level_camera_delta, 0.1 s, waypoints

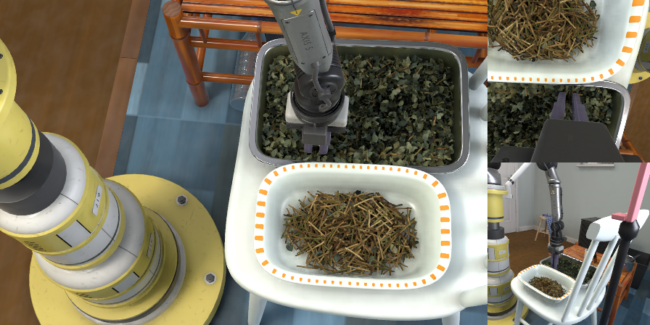R 21 990 409, 0 100 0, -99 0 13, 11. Camera 1494, -8 93 36, 100 9 0

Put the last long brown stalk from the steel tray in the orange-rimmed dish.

R500510500500500500500
